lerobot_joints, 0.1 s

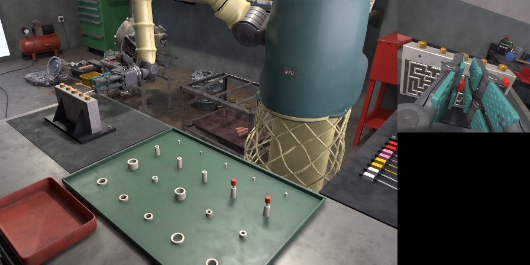R joints 152 41 -31 135 -38 81 -13, 613 -551 126, 99 -16 -1, -16 -99 -1, 11. Torso joints 582. Camera 1323 344 522, -74 -48 -48, -55 84 0
{"j1.pos": 151.8, "j2.pos": 41.5, "j3.pos": -30.7, "j4.pos": 134.7, "j5.pos": -37.9, "j6.pos": 81.2, "j7.pos": -12.5, "grip.pos": 9, "t1.pos": 582.1}

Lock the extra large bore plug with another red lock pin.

{"j1.pos": 151.5, "j2.pos": 41.6, "j3.pos": -30.6, "j4.pos": 134.2, "j5.pos": -37.8, "j6.pos": 81.7, "j7.pos": -12.8, "grip.pos": 6, "t1.pos": 582.1}
